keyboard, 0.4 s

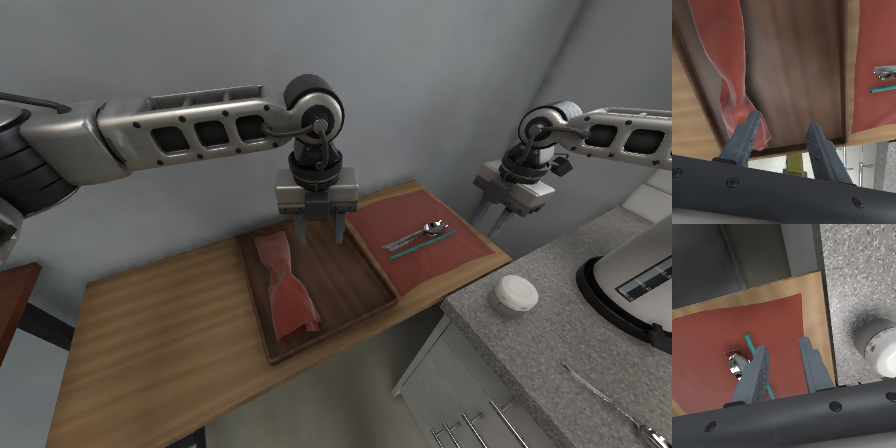R 314 369 367, -5 100 -3, 42 -1 -91, 32. L -26 315 287, 0 100 0, 100 0 4, 50. Base. Head -5 45. Camera 446, 0 71 71, 100 0 0

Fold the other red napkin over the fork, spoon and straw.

R> a23 w11 q3 L> a5 q1 B 2 0 -2.1
